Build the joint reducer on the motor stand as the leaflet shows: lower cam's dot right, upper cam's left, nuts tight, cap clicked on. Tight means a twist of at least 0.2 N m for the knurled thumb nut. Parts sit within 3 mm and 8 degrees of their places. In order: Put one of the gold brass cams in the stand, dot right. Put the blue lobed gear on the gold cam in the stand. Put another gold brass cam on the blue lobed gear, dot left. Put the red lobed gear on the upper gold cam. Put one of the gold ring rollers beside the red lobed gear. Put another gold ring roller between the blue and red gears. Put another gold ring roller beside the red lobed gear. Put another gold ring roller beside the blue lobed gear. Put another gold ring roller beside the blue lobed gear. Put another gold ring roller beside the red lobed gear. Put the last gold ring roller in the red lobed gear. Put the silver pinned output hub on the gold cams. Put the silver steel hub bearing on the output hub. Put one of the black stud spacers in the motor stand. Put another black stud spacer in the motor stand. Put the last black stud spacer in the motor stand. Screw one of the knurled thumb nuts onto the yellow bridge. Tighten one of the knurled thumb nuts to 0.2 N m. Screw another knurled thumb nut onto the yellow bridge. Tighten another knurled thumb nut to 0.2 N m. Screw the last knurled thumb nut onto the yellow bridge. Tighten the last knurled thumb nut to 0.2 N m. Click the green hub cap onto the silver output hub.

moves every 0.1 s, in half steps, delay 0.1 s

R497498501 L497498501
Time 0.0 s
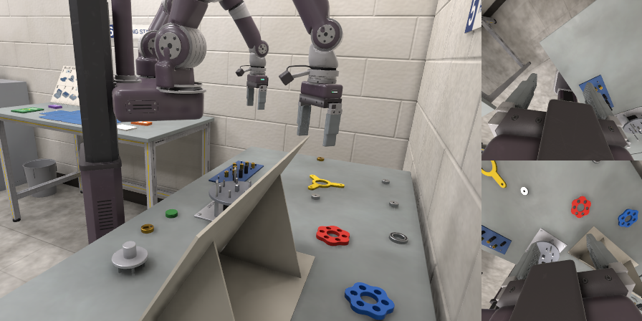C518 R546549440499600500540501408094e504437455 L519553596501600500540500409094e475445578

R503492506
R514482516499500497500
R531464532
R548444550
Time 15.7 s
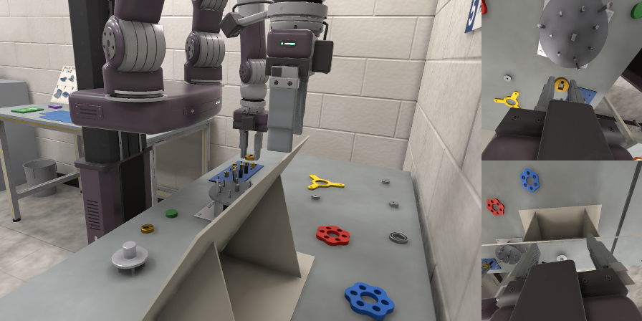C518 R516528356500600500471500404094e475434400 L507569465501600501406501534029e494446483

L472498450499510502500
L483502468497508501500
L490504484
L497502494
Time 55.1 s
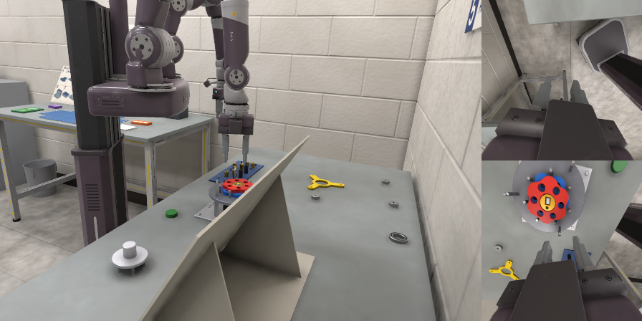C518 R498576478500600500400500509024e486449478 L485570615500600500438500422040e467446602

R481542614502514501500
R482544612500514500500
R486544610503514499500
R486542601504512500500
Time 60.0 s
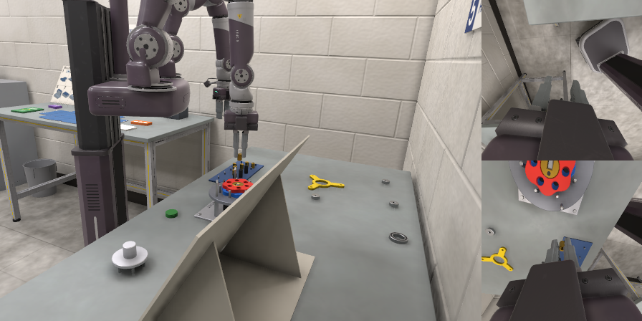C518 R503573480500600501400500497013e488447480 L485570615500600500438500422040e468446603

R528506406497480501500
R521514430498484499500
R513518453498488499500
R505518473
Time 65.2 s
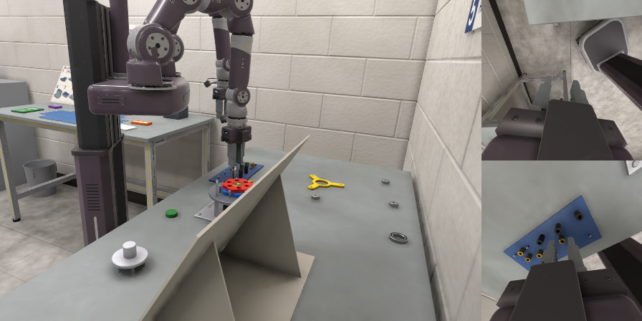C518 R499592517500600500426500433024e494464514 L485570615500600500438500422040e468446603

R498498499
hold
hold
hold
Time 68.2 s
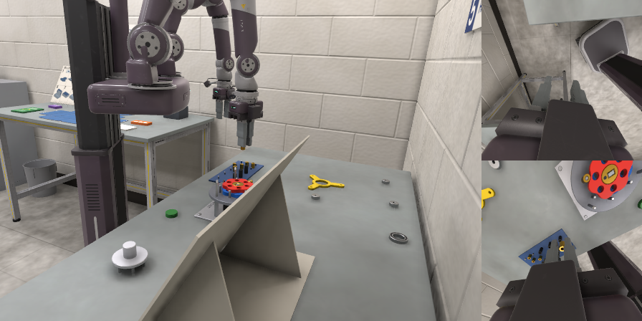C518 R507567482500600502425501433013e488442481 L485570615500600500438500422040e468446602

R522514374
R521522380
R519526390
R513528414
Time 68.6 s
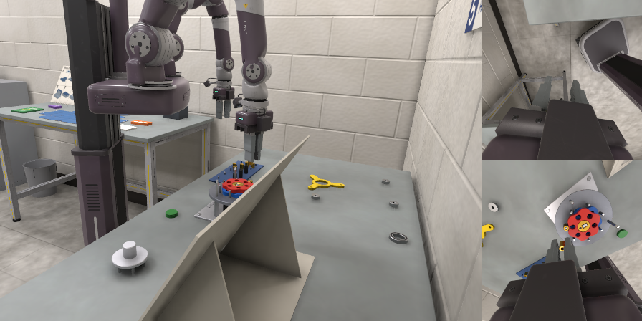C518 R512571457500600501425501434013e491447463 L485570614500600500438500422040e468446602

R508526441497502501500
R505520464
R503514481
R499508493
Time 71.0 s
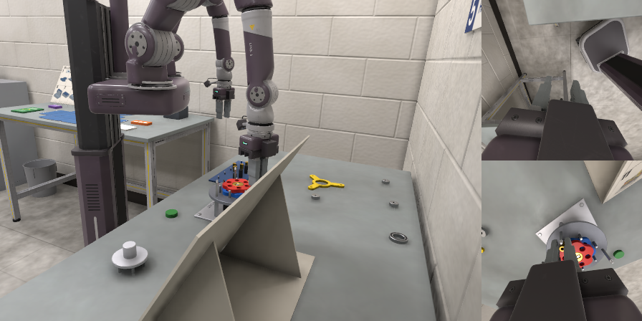C518 R513582448500600500424500435013e497457456 L485570614500600500438500422040e468446602

hold
hold
hold
R498498499500500500510
R498498499500500500506
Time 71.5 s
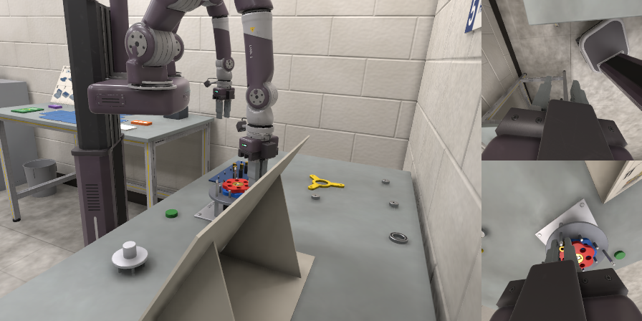C518 R513583448500600500424500435013e497458456 L485570614500600500438500422040e468446602

hold
hold
hold
hold
R499484502
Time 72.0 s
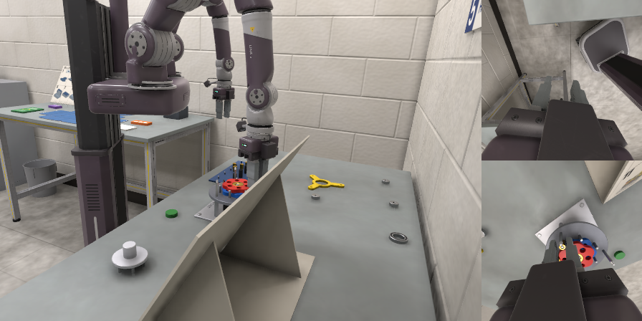C518 R513583448500600500424500435019e497458456 L485570614500600500438500422040e468446602

R498468504
R495464509
R493470521500498500505
R489486551
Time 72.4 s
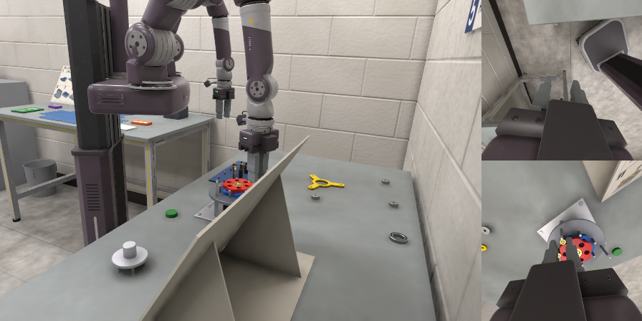C518 R513577449500600500424500434019e494452459 L485570614500600500438500422040e468446602

R485502582500496500500
R480512604501494498500
R479518615503494499500
R478522617502494501500e499520589 Le502500501
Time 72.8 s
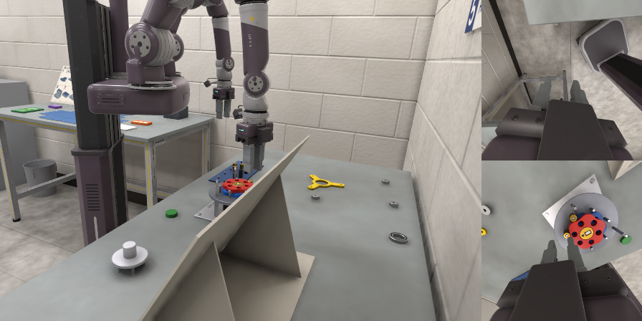C518 R510578468500600500427500432024e497452473 L485570614500600500438500422040e468446602

R478524617
R479524615500496500500
R479524615500494500500
R482524617500494500500
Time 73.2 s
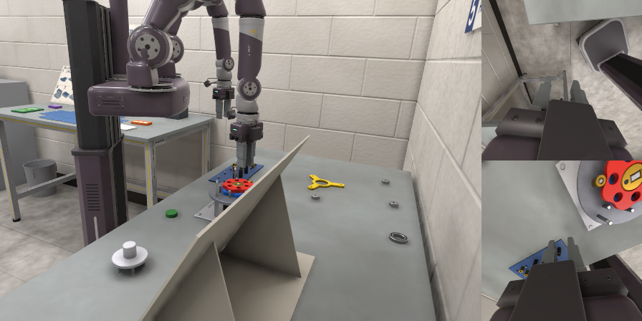C518 R506583490500600500429500430024e498456489 L485569615500600500438500422040e468446602

R484524618503494499500
R486522614503494499500
R484520604502494501500
R491514579
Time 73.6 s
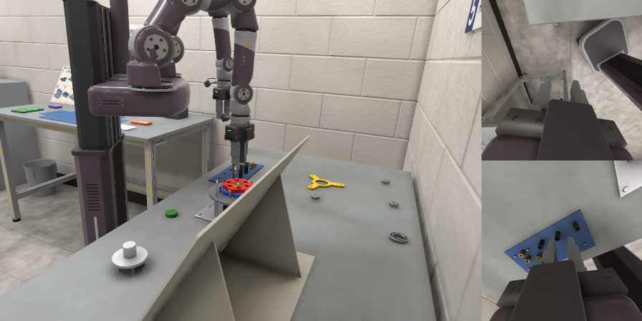C518 R501590517500600499433499426024e495464517 L485570615500600500438500422040e468446602

R498508551
R502502526
hold
hold
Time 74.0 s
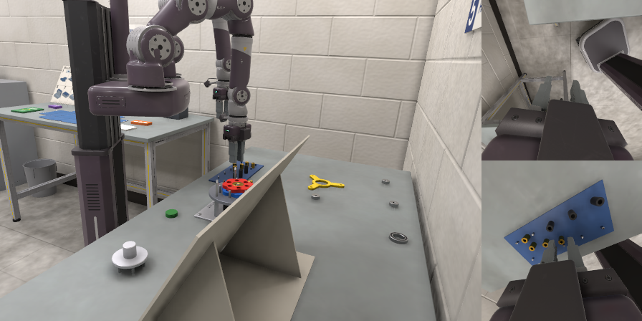C518 R500593527500600499433499426024e494465522 L485570615500600500438500422040e468446602

hold
hold
R498498499
hold
R497498496
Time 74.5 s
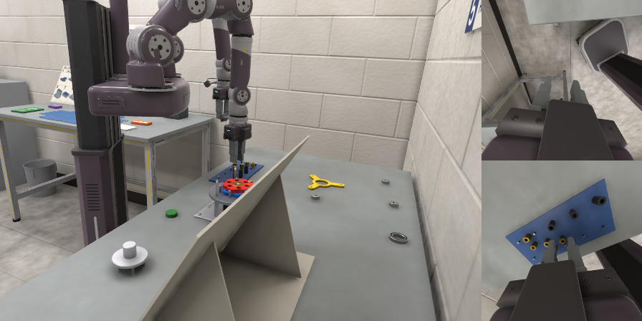C518 R500592527500600500433500425024e494465522 L485570615500600500438500422040e468446603

hold
hold
hold
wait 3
R499512497
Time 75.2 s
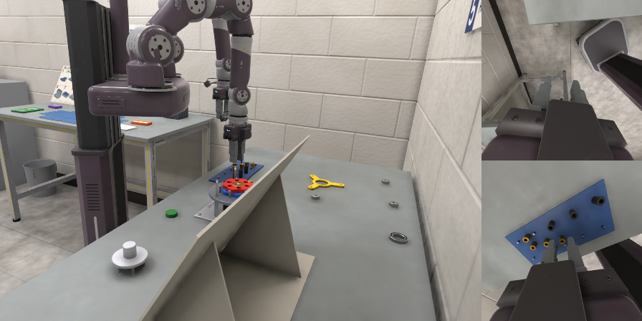C518 R500592527500600500433500425024e494465522 L485570615500600500438500422040e468446603

R499524497
R499526497
R498522499
R498514499
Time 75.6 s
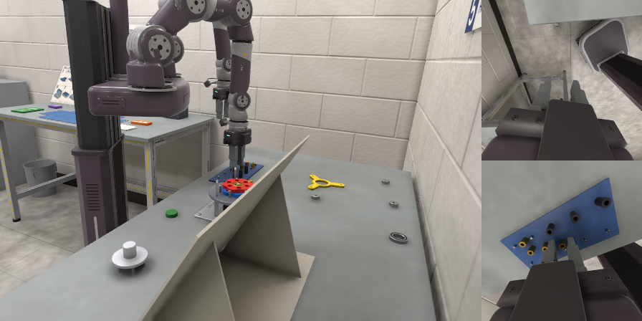C518 R500597527500600499433499425024e494469522 L485570615500600500438500422040e468446603

hold
hold
R499498497501500498476
hold
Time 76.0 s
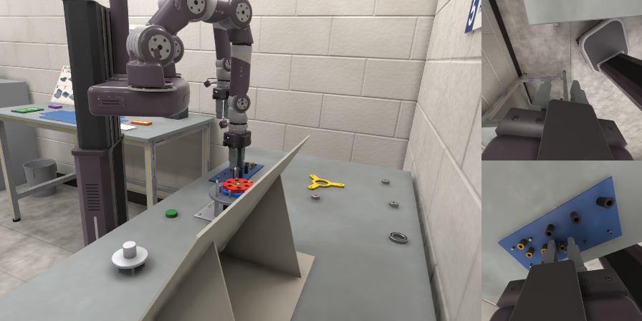C518 R500599527500600500433500425023e494471522 L485570615500600500438500422040e468446603

hold
R498498499
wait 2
R497482496
R498462490
R501438471500498500500
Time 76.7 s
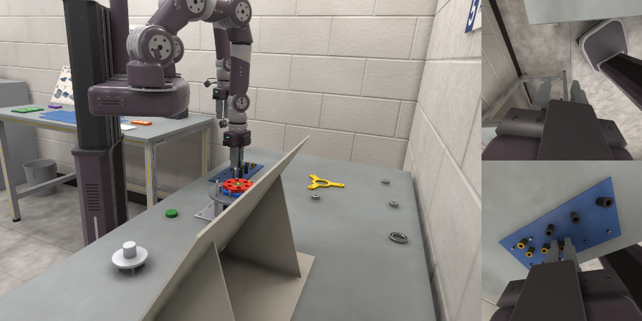C518 R500597527500600500433500425013e493470522 L485570615500600500438500422040e468446603

R503422447
R503424420500498500500
R502438400499496502500
R504452387
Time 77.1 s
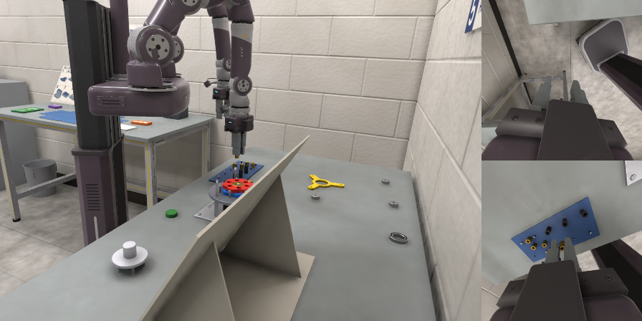C518 R502580514501600501435501424013e492451506 L485570615500600500438500422040e468446603

R503464382497498501500
R502476379498496499500e510476406
R503486377498496499500
R502494375497496501500
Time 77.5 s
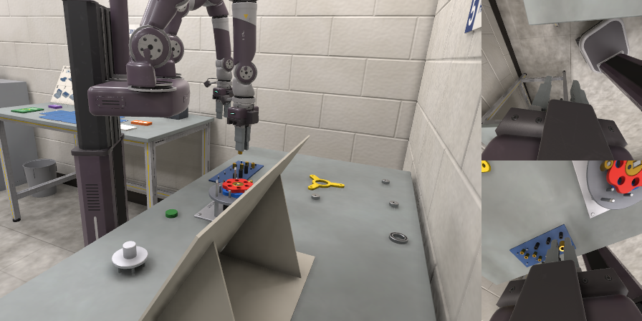C518 R504572492500600501437501423013e491445490 L485570615500600500438500422040e468446602

R504496374
R508498376500498500500
R510502377500496500500
R508510385498496499500
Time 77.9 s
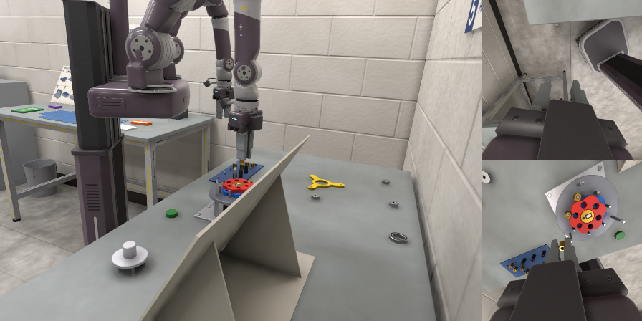C518 R506571463500600501439501421013e491445464 L485570615500600500438500422040e467446602

R504518396496496500500
R504522419
R502524445
R500520469
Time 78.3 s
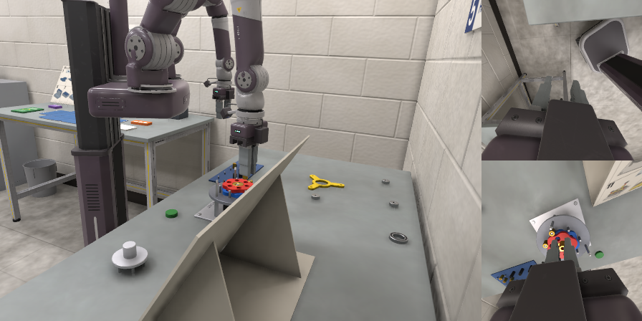C518 R507575445500600501440501420013e491449453 L485570614500600500438500422040e467446602

R498514486
R498508495
hold
hold
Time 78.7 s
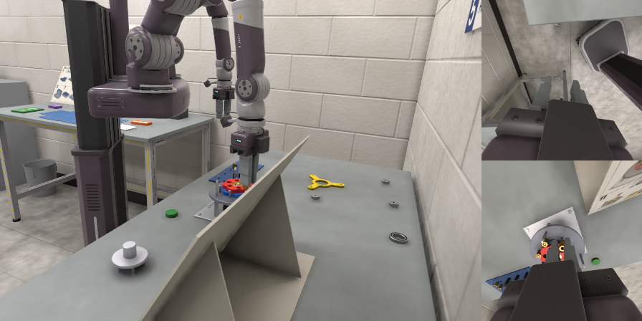C518 R507578440500600500440500420013e492453450 L485570614500600500438500422040e467446602

R497498501
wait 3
R499498502
hold
hold
R497498501
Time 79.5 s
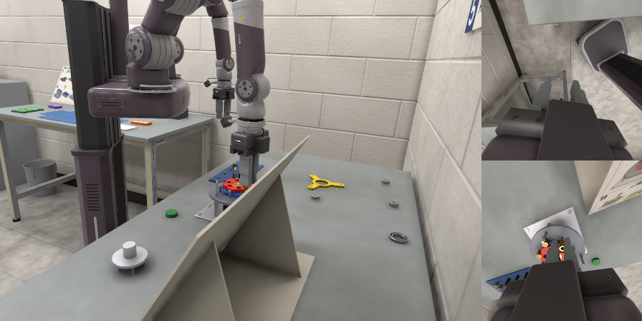C518 R507578441500600500440500420013e492453450 L485570614500600500438500422040e467446602

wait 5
R497502501
R497506501
R498512499
R498516499
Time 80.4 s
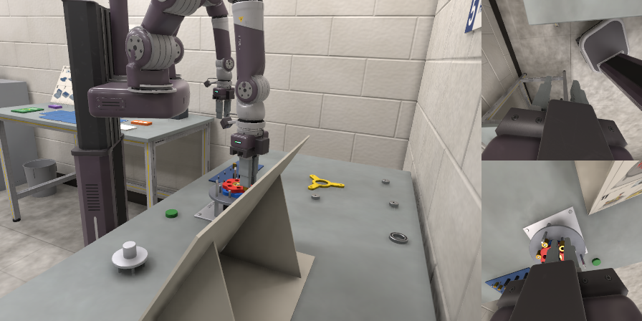C518 R507580441500600500440500420013e493454449 L485570614500600500438500422040e467446602

R500512500
R500508500
R497508501
R497508501
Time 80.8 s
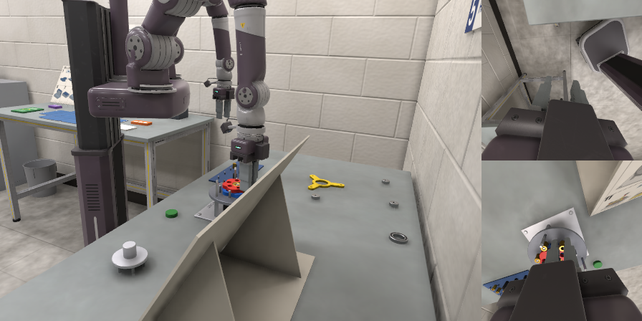C518 R507583441500600500440500420013e494457449 L485570614500600500438500422040e467446602

hold
hold
R498498499500498500510
R498498499500498500506
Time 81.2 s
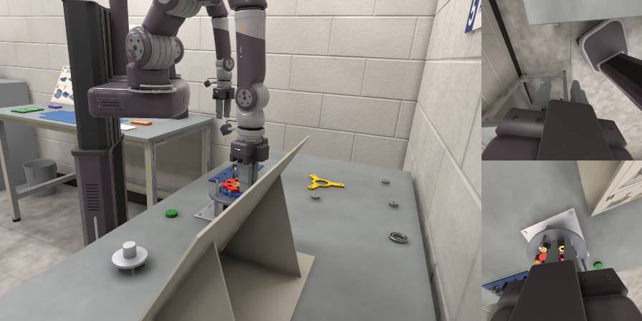C518 R507583441500600500441500420013e494457449 L485570614500600500438500422040e467446602

hold
hold
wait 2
R496482503
R498464508
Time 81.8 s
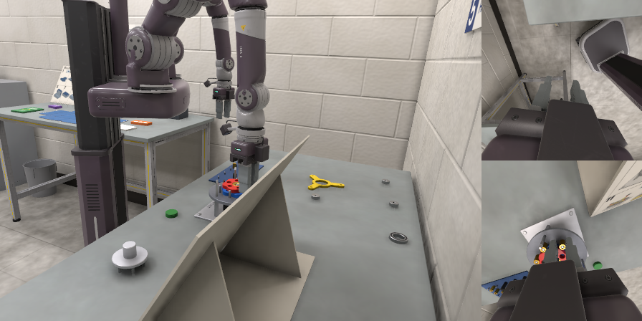C518 R507583441500600500441500419019e494457448 L485570614500600500438500422040e467446602

R500446531500498500500
R504436558500494500505
R506450589502490501500
R508476610502488501500
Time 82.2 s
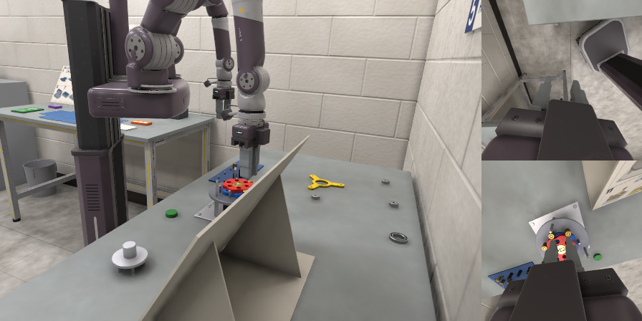C518 R508571449500600499444500417024e490446460 L485570614500600500438500422040e467446602

R508496619502486501500
R508508619503486499500
R508518619503486499500
R508524619503486499500
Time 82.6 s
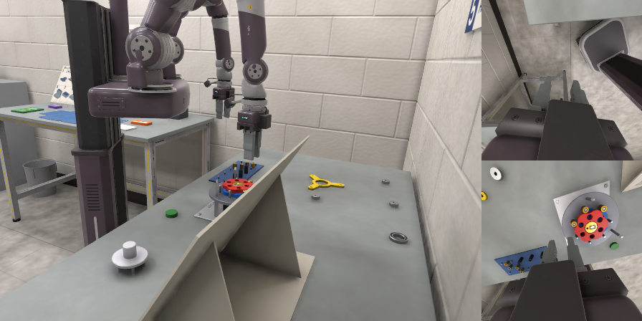C518 R511570472500600499451499413024e493445474 L485570615500600500438500422040e467446602

R508528619503486499500
R508532619503488499500
R507534616502488501500
R507536616502486501500
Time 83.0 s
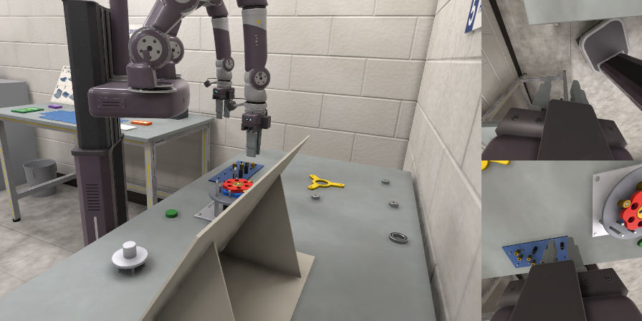C518 R513577497500600499460499408024e497451494 L485570615500600500438500422040e467446602

R507538616503486499500
R506540614503488499500
R507540607504488500500
R506538598504488500500
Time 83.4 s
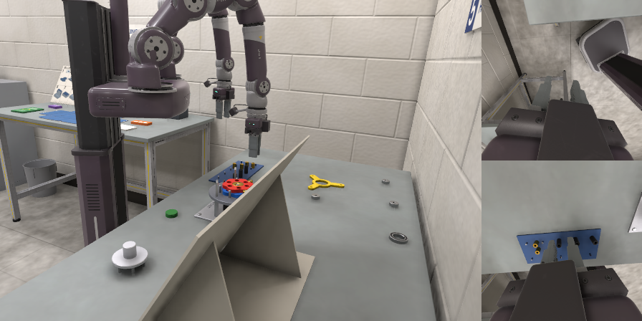C518 R516586525500600499471499404024e497463517 L485570615500600500438500422040e467446602

R503530573503490499500
R501518546
R501508521503498499500
R499502506
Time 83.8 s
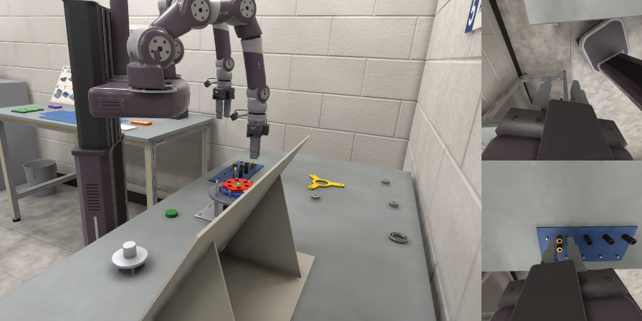C518 R517592538500600499476499403024e496469523 L485570615500600500438500422040e467446602

hold
hold
hold
hold
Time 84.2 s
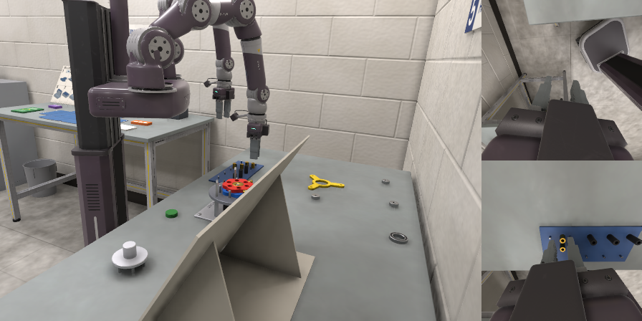C518 R517592539500600500476500403024e496469524 L485570615500600500438500422040e467446602

R500500496
hold
hold
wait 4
R499510497 Le512494508
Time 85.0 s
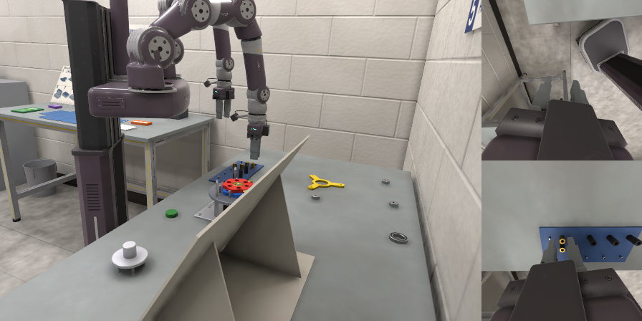C518 R517592539500600500476500403024e497469524 L485570615500600500438500422040e467446602

R499522497
R501528498
R499526497
R498512499
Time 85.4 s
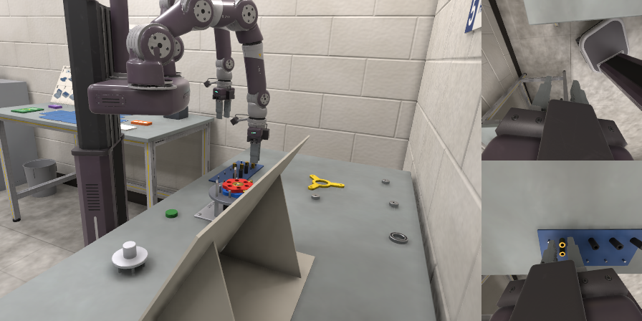C518 R518597539500600500476500403024e499474525 L485570615500600500438500422040e469445603

R496504498
hold
R499498497500500500476
hold
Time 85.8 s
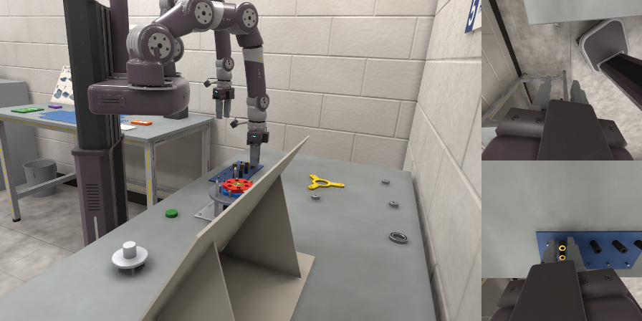C518 R517599539500600500476500403024e499475525 L485570615500600500438500422040e469445603

hold
hold
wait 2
R498484495
R501470485
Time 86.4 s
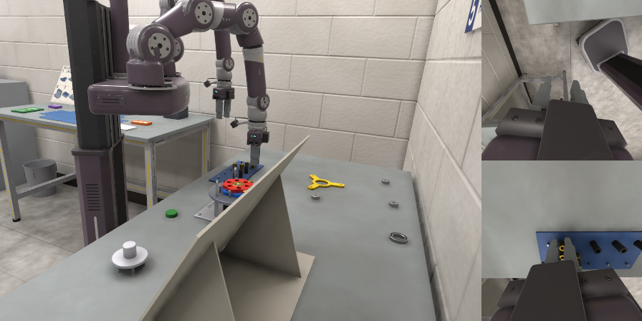C518 R517599539500600500476500403013e499475525 L485570615500600500438500422040e469445603

R503460454500502500500
R506454424
R506456402500504500500
R503462389
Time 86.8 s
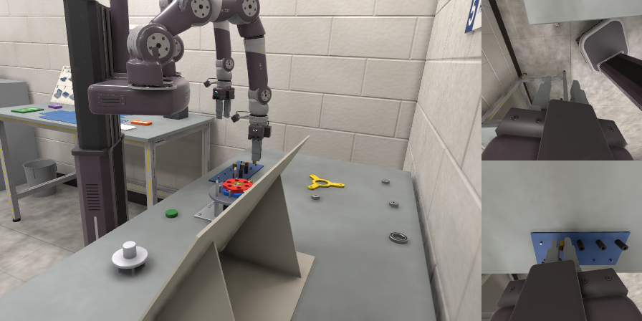C518 R518590530500600501475501403013e499466518 L485570615500600500438500422040e469445603

R501466386498504499500
R494470385497504501500
R490472384497504501500
R486474384497504501500
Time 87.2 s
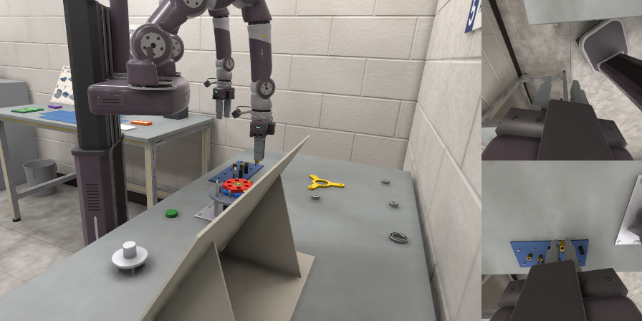C518 R518583506500600501473501404013e501457500 L485570615500600500438500422040e469445603

R479478383497506501500
R475480383
R471480386500504500500
R467482386500504500500
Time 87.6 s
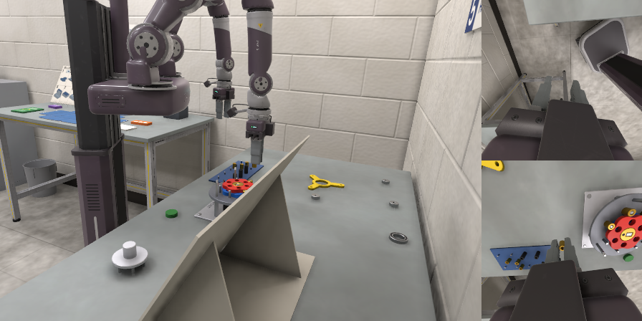C518 R514578481501600500470500405013e500452481 L485570615500600500438500422040e469445603

R461486388499504502500
R455490391499504502500
R453496399497504501500
R454502411497504501500
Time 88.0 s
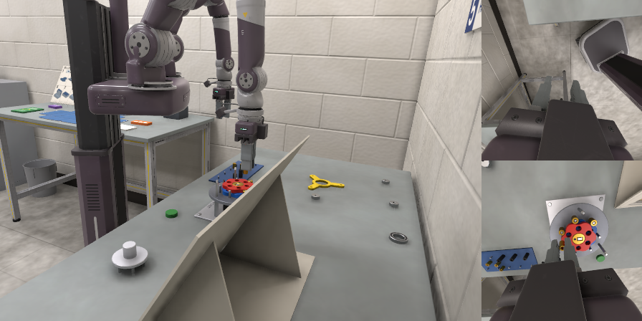C518 R505575455500600501466501406013e492448457 L485570614500600500438500422040e469445603

R463508431
R474510450500502500500
R484510469
R494510486
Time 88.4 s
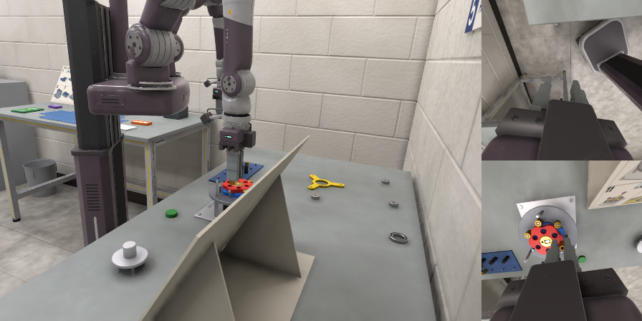C518 R498577441500600500465500406013e488450447 L485570614500600500438500422040e469445603

R497506496
hold
hold
hold
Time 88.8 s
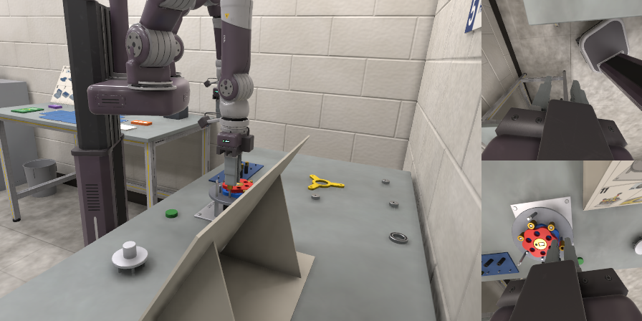C518 R498578440500600500465500406013e489451447 L485570614500600500438500422040e469445603

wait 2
R497500501
hold
R497498501
hold
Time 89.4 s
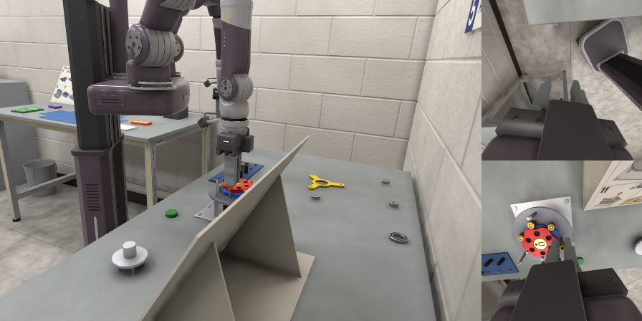C518 R497578440500600500465500406013e489451447 L485570614500600500438500422040e469445603

hold
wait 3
R499502502
R499506502
R498512499
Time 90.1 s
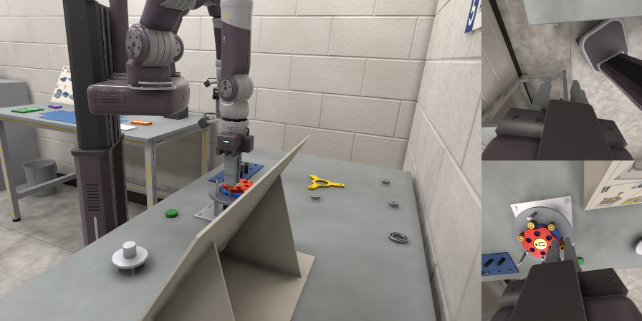C518 R497579441500600500465500406013e489452447 L485570614500600500438500422040e469445603

R498514499
R498512499
R498510499
R498508499
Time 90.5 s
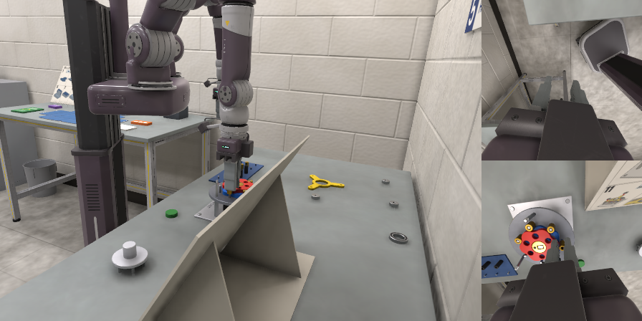C518 R498582441500600500465500406013e490455446 L485570614500600500438500422040e469445603

R497506501
R498504499
hold
hold
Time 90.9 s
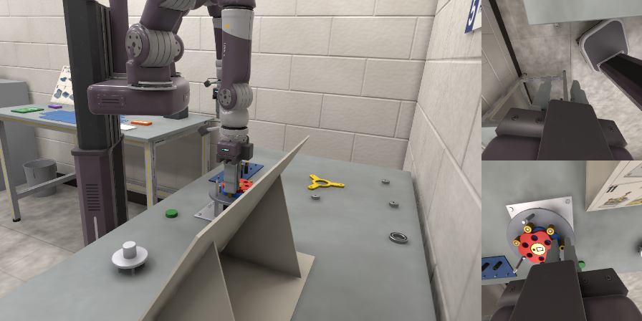C518 R497583441500600500465500406013e490456446 L485570614500600500438500422040e469445603

R498500499500500500510
R498500499500500500506
hold
hold
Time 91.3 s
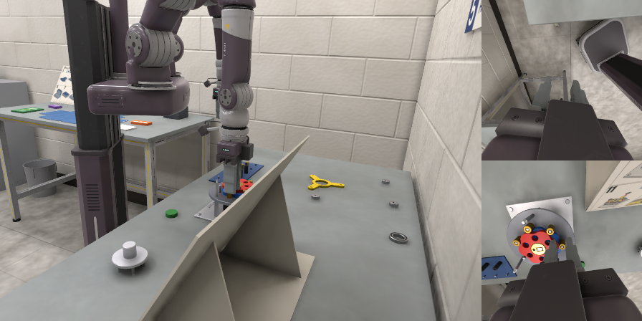C518 R498583441500600500465500406019e490456446 L485570614500600500438500422040e469445603

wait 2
R498482504
R499466511501498498505
R501456541500494500500
R506454575500490500500
